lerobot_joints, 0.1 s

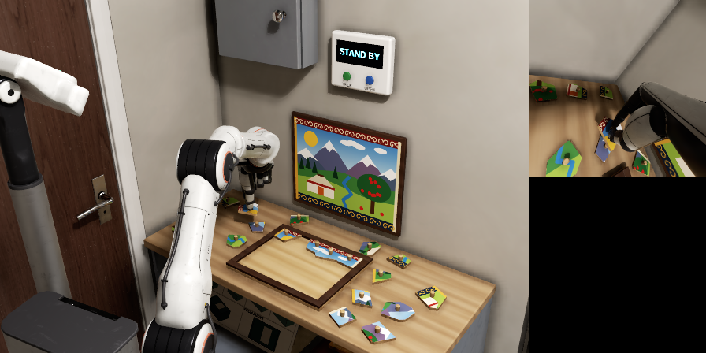R joints -13 31 82 20 39 -54, 757 246 89, 3 5 -100, 80 60 5, 0, tips 21 50 177, 23 79 179, 9 64 91, -15 60 81, -31 59 74. Torso joints 435. Base. Camera -583 -567 952, 78 44 -45, 47 -88 -5
{"j1.pos": -12.9, "j2.pos": 31.0, "j3.pos": 82.0, "j4.pos": 20.2, "j5.pos": 38.7, "j6.pos": -54.3, "grip.pos": 0, "thumb_x.pos": 21.2, "thumb_y.pos": 50.5, "thumb_z.pos": 176.7, "index_x.pos": 22.8, "index_y.pos": 78.7, "index_z.pos": 178.8, "middle_x.pos": 9.1, "middle_y.pos": 63.6, "middle_z.pos": 91.4, "ring_x.pos": -14.7, "ring_y.pos": 59.8, "ring_z.pos": 81.4, "little_x.pos": -30.8, "little_y.pos": 58.6, "little_z.pos": 74.2, "t1.pos": 434.5, "forward.pos": 0.0, "left.pos": 0.0, "turn_left.pos": 0.0}

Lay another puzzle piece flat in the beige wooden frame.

{"j1.pos": -14.5, "j2.pos": 27.3, "j3.pos": 87.4, "j4.pos": 7.7, "j5.pos": 31.0, "j6.pos": -30.1, "grip.pos": 0, "thumb_x.pos": 21.5, "thumb_y.pos": 57.5, "thumb_z.pos": 174.8, "index_x.pos": 23.9, "index_y.pos": 72.2, "index_z.pos": 176.4, "middle_x.pos": 9.0, "middle_y.pos": 62.9, "middle_z.pos": 91.7, "ring_x.pos": -14.8, "ring_y.pos": 59.5, "ring_z.pos": 81.2, "little_x.pos": -29.8, "little_y.pos": 58.0, "little_z.pos": 74.6, "t1.pos": 434.5, "forward.pos": 0.0, "left.pos": 0.0, "turn_left.pos": 0.0}
